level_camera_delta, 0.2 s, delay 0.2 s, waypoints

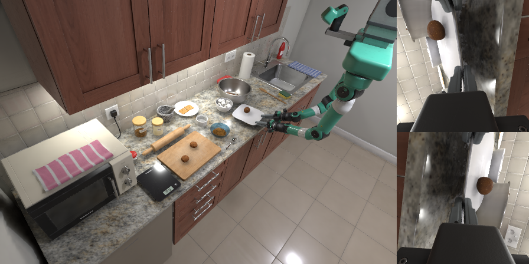R 594 1104 1402, -81 40 44, -35 -92 19, 3. L 533 1105 1317, -66 40 64, 29 92 -27, 4. Base. Camera 1140, 5 68 73, 100 -8 0

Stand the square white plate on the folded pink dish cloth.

R507486494501500501497 L508486496500499502497 B499500500
